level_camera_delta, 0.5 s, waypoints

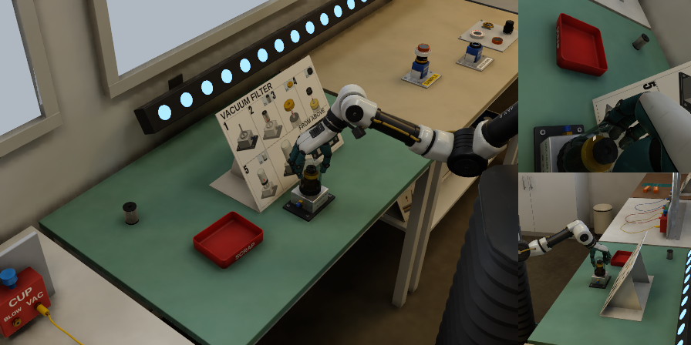R 140 1044 1327, 1 100 1, -97 1 -25, 50, tips 16 16 124, 21 81 125, 3 81 125, -12 75 122, -28 76 109. Base. Camera 1161, 0 62 78, 100 0 0

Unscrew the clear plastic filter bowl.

R498499501498382500485t500521496i500485498m500493499r500500500l500500500 B500500500
